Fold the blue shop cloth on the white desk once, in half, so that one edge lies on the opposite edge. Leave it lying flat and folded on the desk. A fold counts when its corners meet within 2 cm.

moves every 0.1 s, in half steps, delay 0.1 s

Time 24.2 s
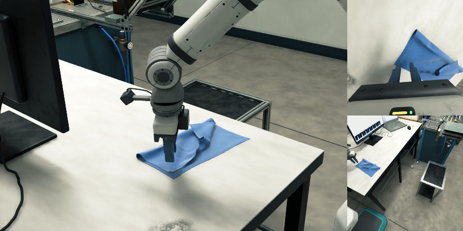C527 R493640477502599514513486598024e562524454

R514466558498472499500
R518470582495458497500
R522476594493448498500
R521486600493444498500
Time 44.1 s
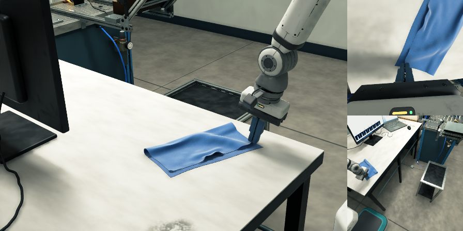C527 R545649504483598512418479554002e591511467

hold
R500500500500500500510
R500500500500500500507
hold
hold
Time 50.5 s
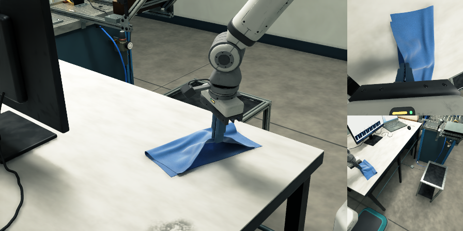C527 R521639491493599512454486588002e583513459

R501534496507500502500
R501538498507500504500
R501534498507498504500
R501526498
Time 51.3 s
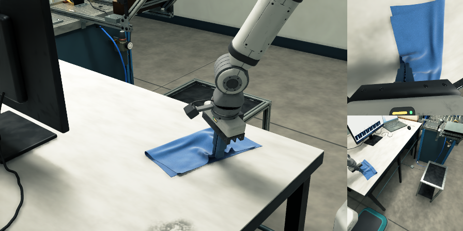C527 R521650490491598518454480587002e576516460

hold
hold
R500500500500500500510
R500500500500500500507
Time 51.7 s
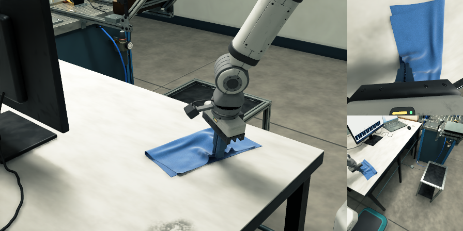C527 R521650490491598518454480587002e576516460

hold
hold
R501500498
R506500490
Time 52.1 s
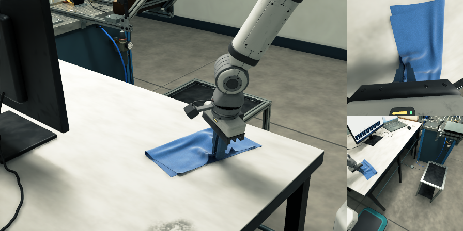C527 R521650490491598518454480587008e576516460

R509500481
R513500473
R515496471500500500522
R513484478498500499500
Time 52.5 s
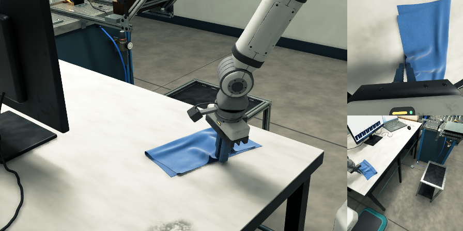C527 R523650486491598518454480587008e577515458

R511468489493500498540
R510444506490500494540
R508420521488500493540
R509400533488500493540
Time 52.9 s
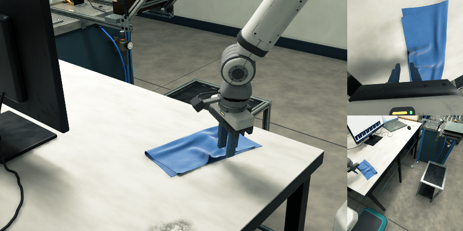C527 R525641485493599514454485588031e583512456

R511392541486500494540
R511398541486500494540
R509414539488500493540
R506440529492500494540
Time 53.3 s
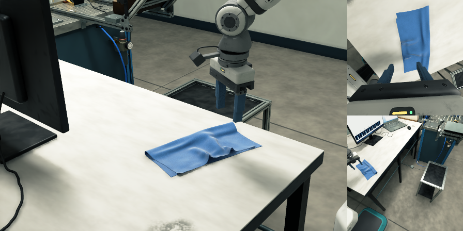C527 R528620493497600504454495588067e596508456

R503464520495500495539
R502484508
hold
hold
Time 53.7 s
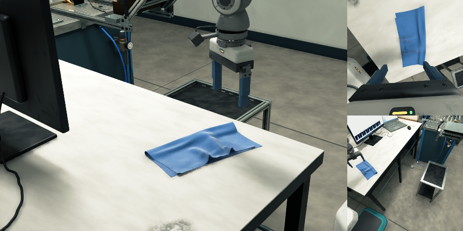C527 R528613496500600500453500589103e598507456

hold
R495514497500522500460
R490530494500544500460
R485546490500566500460
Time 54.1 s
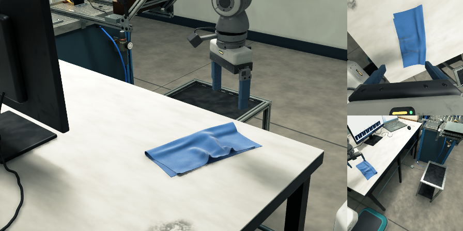C527 R528615496500600500462500593104e597507456

R484556488500578500460
R484560488500584500460
R487560489498586501460
R487560491498586501460
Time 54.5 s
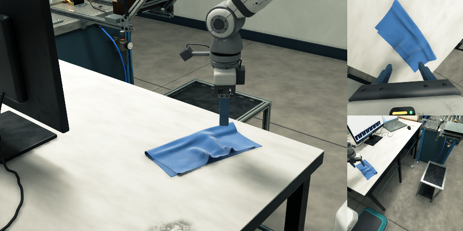C527 R525627494500600500516499599068e590510459

R490560492500586500460
R492562494500586500460
R495560495500584500464
R499548498500568500500
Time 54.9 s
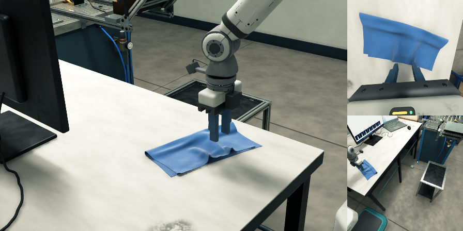C527 R523639492500600500570500571032e582514462

R500536500500546500500
R500528500501524502500
R500528500
R500524500
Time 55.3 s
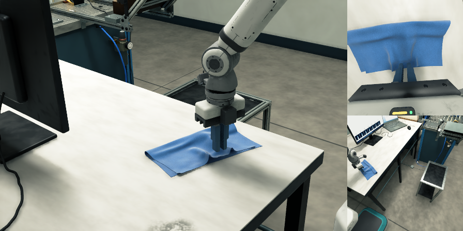C527 R522647492500600500588500548009e576517465

R502518499500500500521
hold
R501502498500500500537
hold
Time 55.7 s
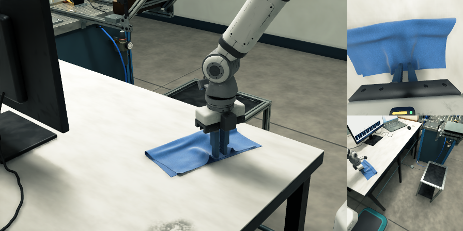C527 R522650492500600500588500548017e574519466

R501500498
hold
hold
hold
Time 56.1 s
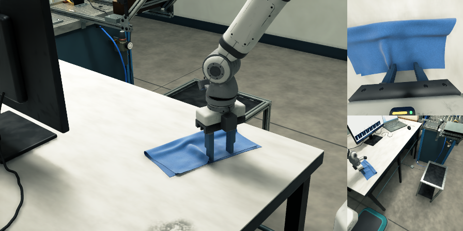C527 R523650491500600500588500548046e574518466

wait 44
R500500500500500500516
hold
R501500498
hold
hold
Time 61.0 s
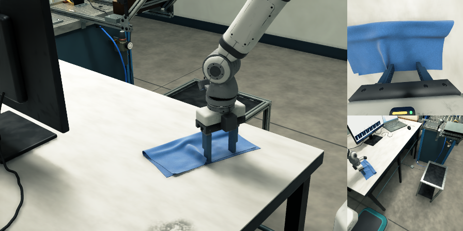C527 R523650491500600500588500548062e574518466

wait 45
R500498500500500500516
hold
hold
R501500498
hold
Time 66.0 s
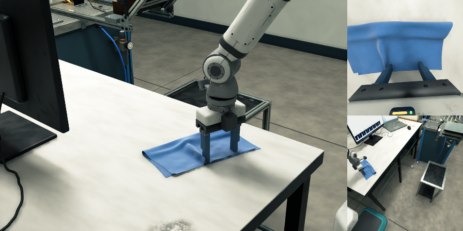C527 R523650491500600500588500548075e574518466

hold
R500500500500500500516
hold
hold
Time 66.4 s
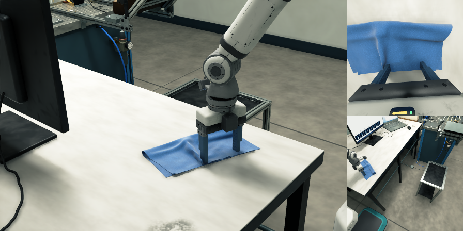C527 R523650491500600500588500548087e574518466

hold
R501500498500500500516
hold
hold
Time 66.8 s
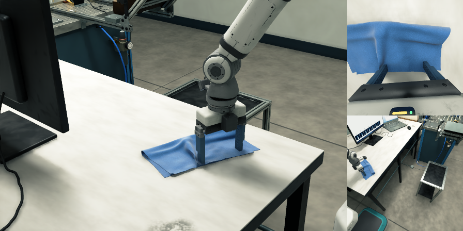C527 R523650491500600500588500548103e574518465

hold
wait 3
R501498498
hold
hold
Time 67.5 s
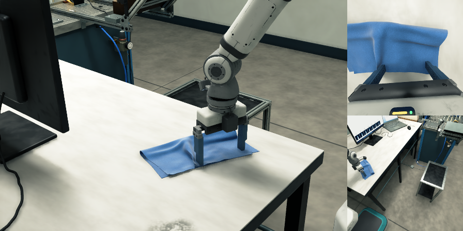C527 R523650490500600500588500548110e575518465

hold
R500486500
R500472500500500500480
R507456502500502500500
R514452505500506500460
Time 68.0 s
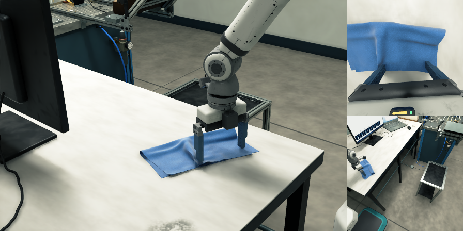C527 R523648490500600500588500548110e576517464

R531458508500508500460
R545470513500508500460
R554490514500506500460
R554506514500506500460
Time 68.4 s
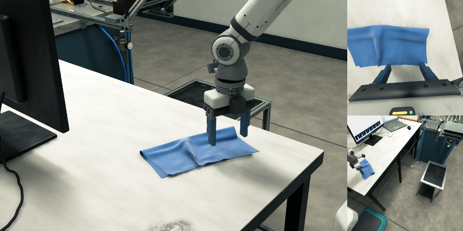C527 R529639492500600500590500544074e585512462

R544516511499506498460
R529516509499504498466
R514512505
hold
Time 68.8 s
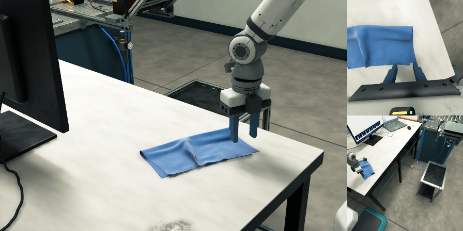C527 R538641494500600500591500540038e588511463

hold
hold
R504512499501500502500
R509524495499500504500
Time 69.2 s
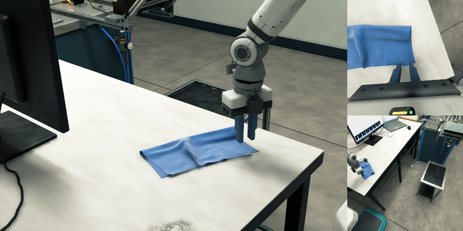C527 R538642495500600500591500540022e588511463

R510534491500500506500
R508534490498500507500
R504528493
R503518497
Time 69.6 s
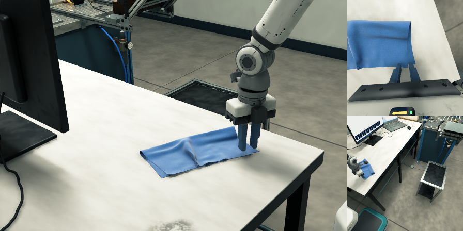C527 R540648493496600499591504540022e586513465

R500510500
hold
R500500500500500500497
R500500500500500500508
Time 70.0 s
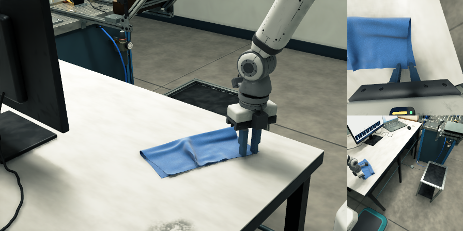C527 R540651493496600498591504540022e584514467

hold
hold
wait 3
R500502500
R500504500500500500490
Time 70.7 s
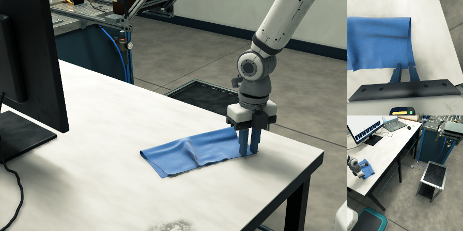C527 R540651493496600498591504540020e584514467

R500506500500500500490
R500508500500500500494
R499506498
R501506498500500500495
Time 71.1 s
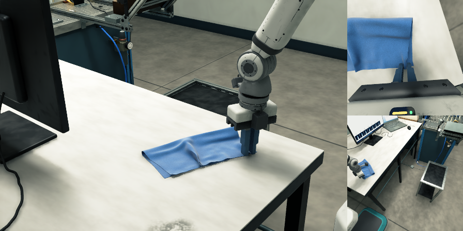C527 R540651493496600499591504540010e584514467

R500506500500500500494
R500506500500500500494
hold
hold
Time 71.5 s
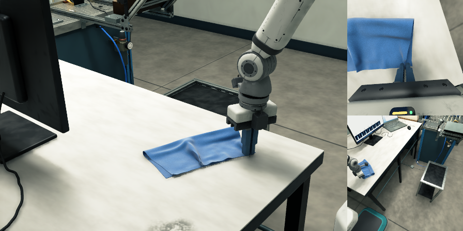C527 R540651493496600499591504541005e584514467

hold
R502504499
hold
R500506500
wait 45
R498492501500502494500
R498482501501502489500
R495472504504500484500
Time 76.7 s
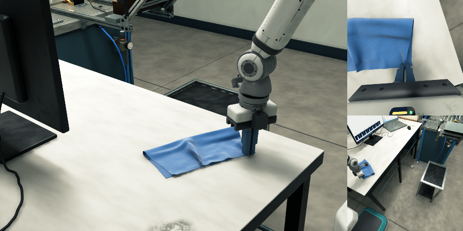C527 R540650493497600499592503540005e584514466

R494466508506500484500
R493468512506500486500
R497478513506500490500
R500488508502500493500
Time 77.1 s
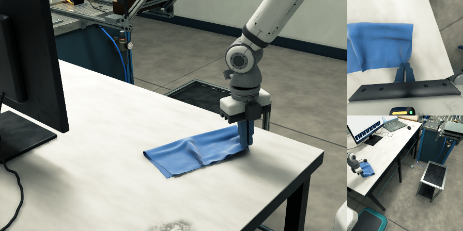C527 R539644494507600503591492540005e585513464

hold
R500500500
hold
R500502500501500498500
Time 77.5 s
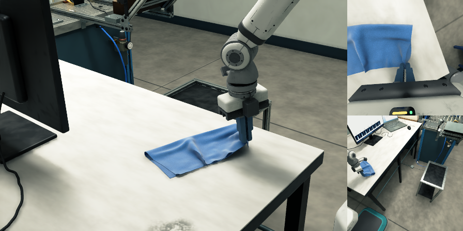C527 R539643495510599504591489539005e585513464

R504506499507498481500
R506512498515498465500
R504518499519498462500
R505524496516500469500
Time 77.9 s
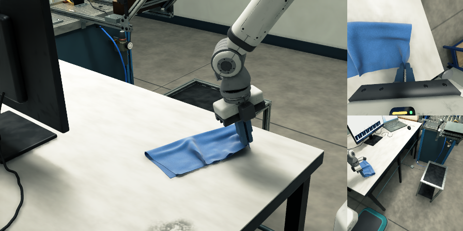C527 R539644495526596511588472539004e579515464

R507524494507500488500
R507524494496500507500
R512518497486500531500
R515512500478500548500
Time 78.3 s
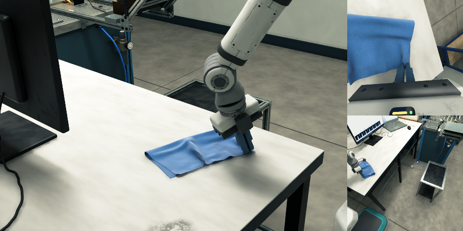C527 R541649494530595513586467538004e572519464

R513506501477500552500
R511506503481500545500
R505504503491500527500
R502502501
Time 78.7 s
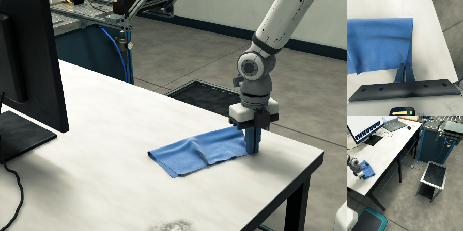C527 R543651495498600498591503541004e584514467

hold
R500502500
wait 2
R500504500500500500518
hold
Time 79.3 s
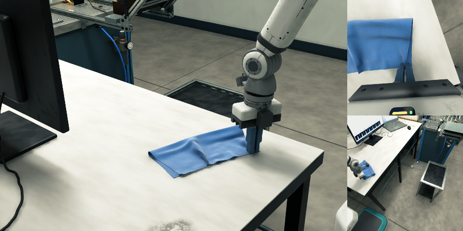C527 R543651495496600498591505541004e586513467

hold
hold
hold
hold
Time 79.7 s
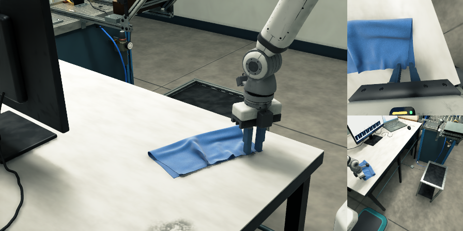C527 R543651495495600499591505541022e586513467

R499502498
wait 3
R499496498500500494504
R498494499501502489500
R495496497502502491500
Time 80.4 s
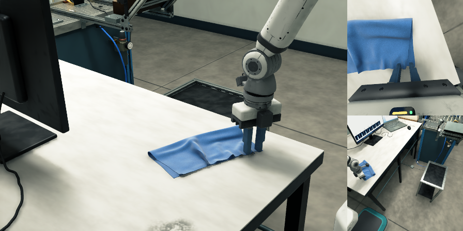C527 R543651495497600499591504541022e586513467

R495500497502502493500
R498502499501500498500
R498504499500500500492
R498502499
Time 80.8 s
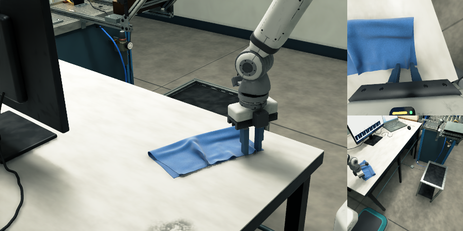C527 R542650494502600500592498540026e584514467

R495500497500500500490
R493500496500500500491
R491500496500500500493
R491500498
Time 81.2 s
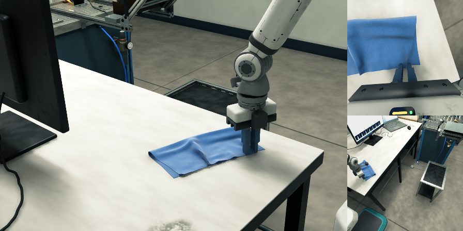C527 R541651494501600500592499540008e584514466

R493500498500500500495
R496500499
R498500499
hold
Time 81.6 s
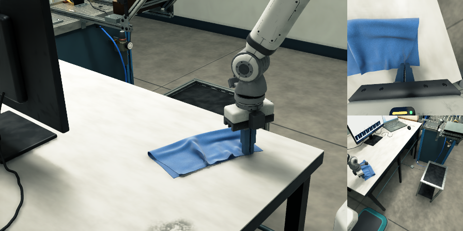C527 R540651493501600500592499540003e583514466

R500498500
R498494501
R496488501499500502500
R497482503497500505500
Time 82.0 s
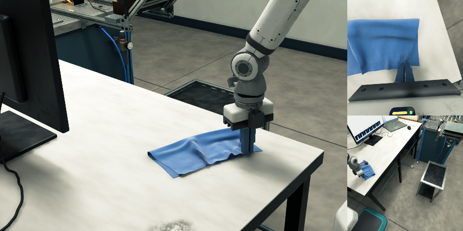C527 R539650493501600500592499540003e583514466

R499480504498500507500
R501486502498500507500
hold
R500498500500500500500
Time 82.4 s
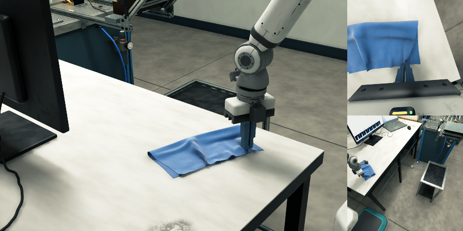C527 R539647494497600498592504540003e586512465

hold
hold
R504492501499498504500
R509484504498498509500
